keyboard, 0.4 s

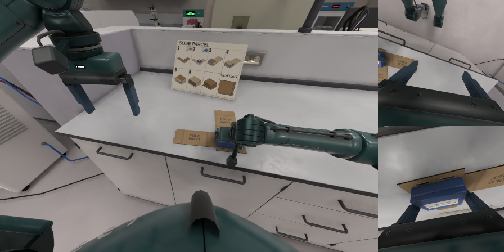R 163 381 344, 8 78 62, -99 0 13, 97. L -190 180 259, 0 100 0, -100 0 8, 110. Base. Camera 1303, 0 68 74, 100 0 0

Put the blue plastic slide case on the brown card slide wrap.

R> z13
